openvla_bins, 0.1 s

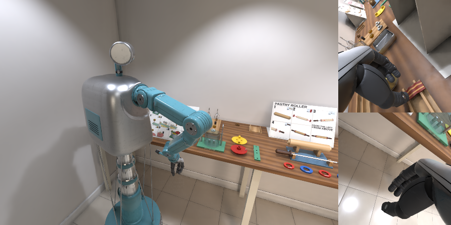R 41 367 1015, -11 96 26, 67 -12 73, 24, tips 15 27 125, 21 67 126, 4 67 125. L -92 28 1622, 1 92 38, -93 -13 34, 33, tips 16 -22 124, 21 -71 125, 4 -71 125. Base. Camera 1585, -1 -92 -38

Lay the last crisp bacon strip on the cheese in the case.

128 128 128 128 128 128 64 128 128 128 128 128 128 128 128 128 128 136 131 128 131 129 89 128 128 128 128 128 128 128 128 128 128 128 128
